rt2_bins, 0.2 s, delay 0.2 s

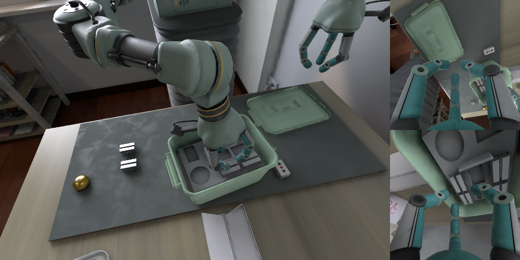R 641 -62 158, 14 21 -97, -67 74 7, 39, tips 0 -21 146, 36 21 147, -18 10 147. L 495 222 261, 0 0 -100, 99 12 0, 23, tips 0 20 146, 17 -10 146, -17 -10 146. Base. Camera 863 -173 554, -64 10 -76, 24 97 -7

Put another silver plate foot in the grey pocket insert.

0 112 99 127 120 130 152 184 128 128 128 128 128 128 128 128 128 128 128 128 128 128 128 213 128 128 128 128 128 128 128 128 128 128 128 128
